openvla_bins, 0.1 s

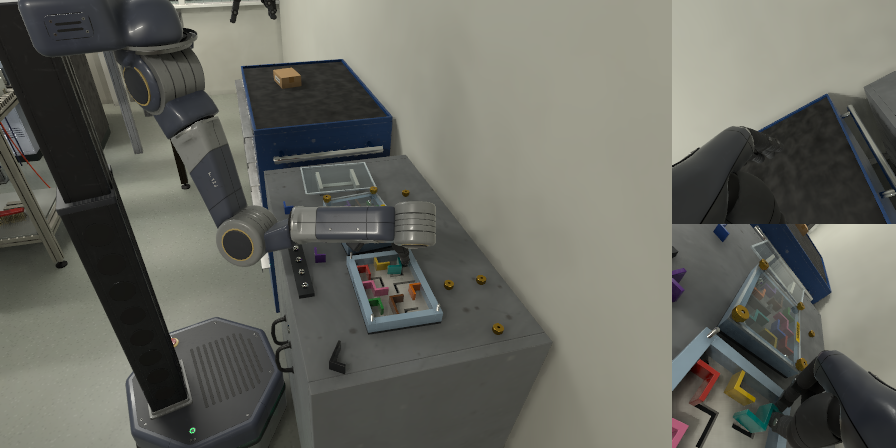R 145 69 915, 22 69 69, -11 -69 72, 0, tips 16 39 124, 16 54 126, 6 45 64, -10 42 57, -22 41 52. L -233 -585 1216, 0 80 60, -90 27 -36, 96, tips 15 12 123, 21 -106 124, 4 -106 125, -13 -107 122, -28 -104 102. Base. Camera 643, 0 -80 -60

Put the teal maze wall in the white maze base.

129 128 129 128 128 126 0 128 128 128 128 128 128 128 128 128 128 128 128 128 128 128 128 128 128 128 128 128 255 128 128 128 128 128 128 128 128 128 128 128 128 128 128 128 128 128 128
